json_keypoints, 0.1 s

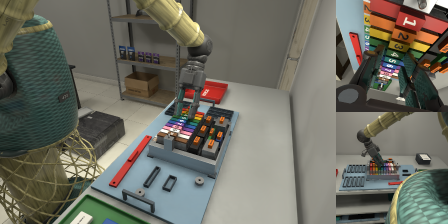R 683 11 1003, -10 -49 -86, 98 -19 -1, 38. Base. Camera 784 -605 1372, -22 83 -51, 97 25 -1
{"arm": {"points": [695.0, 70.0, 1106.9, 654.3, 16.5, 1003.4, 710.9, 5.5, 1002.9]}, "base": [0.0, 0.0, 0.000]}

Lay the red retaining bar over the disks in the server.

{"arm": {"points": [694.4, 68.3, 1129.0, 653.8, 15.0, 1025.4, 710.4, 3.9, 1024.9]}}
